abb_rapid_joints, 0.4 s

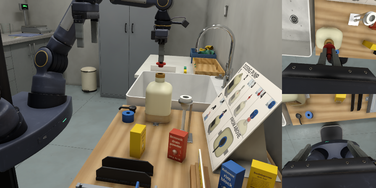R joints -60 20 -8 85 -10 91 53, 307 31 353, 0 0 -100, 0 -100 0, 110. L joints -13 30 -11 67 -15 85 5, 539 242 270, 0 0 -100, 0 -100 0, 14. Torso joints 505. Base. Camera 618 -718 454, -15 93 -34, 98 17 3
T_ROB_R: MoveAbsJ [-59.6,19.7,-7.8,85.1,-9.6,91.4,53.0], vmax, fine, tool0;
T_ROB_R: g_MoveTo 110.0;
T_ROB_L: MoveAbsJ [-12.5,30.5,-10.6,66.7,-15.0,84.5,4.8], vmax, fine, tool0;
T_ROB_L: g_MoveTo 14.0;
Set_torso [505.3];
Set_base [0.0,0.0,0.0];

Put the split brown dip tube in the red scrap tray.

T_ROB_L: MoveAbsJ [-13.0,30.3,-10.5,63.8,-15.0,87.6,4.5], vmax, fine, tool0;
T_ROB_L: g_MoveTo 0.2;
Set_base [0.1,0.1,0.0];
